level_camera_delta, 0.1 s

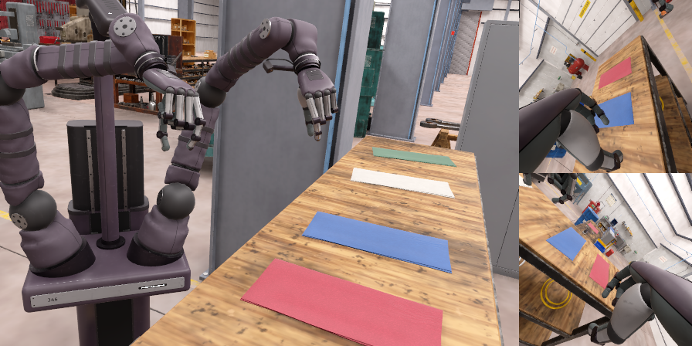R -143 210 778, 9 96 -28, 84 -22 -49, 31, tips 15 6 140, 15 69 139, 6 35 78, -8 32 69, -22 32 61. L 146 205 940, 23 97 -3, -12 6 99, 30, tips 15 -7 140, 15 -69 139, 7 -35 78, -9 -32 69, -22 -32 62. Camera 1575, 2 32 95, 100 -7 0

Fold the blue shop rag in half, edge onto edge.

R533508503491479499502t500500500i500504501m500500501r500500501l500500501 L525509474499506493501t500498500i500498501m500500502r501500502l500500502
